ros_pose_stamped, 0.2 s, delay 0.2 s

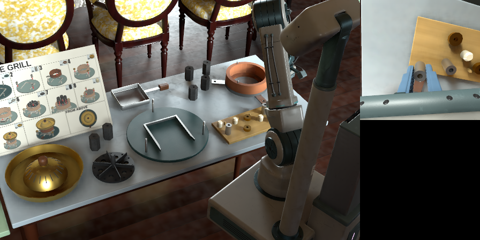R 342 -367 70, 0 -1 -100, -1 100 -1, 21. Base. Camera -508 1067 1259, 53 -56 -63, -71 -71 3
pose: {position: {x: 0.3425, y: -0.3666, z: 0.0703}, orientation: {x: -0.004, y: 1.000, z: -0.004, w: 0.002}}
gripper: {position: 0.0213}
base: {forward: 0.0000, left: 0.0000, turn_left: 0.000}

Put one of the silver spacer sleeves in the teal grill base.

pose: {position: {x: 0.3651, y: -0.3350, z: 0.1355}, orientation: {x: -0.004, y: 1.000, z: -0.003, w: 0.001}}
gripper: {position: 0.0166}
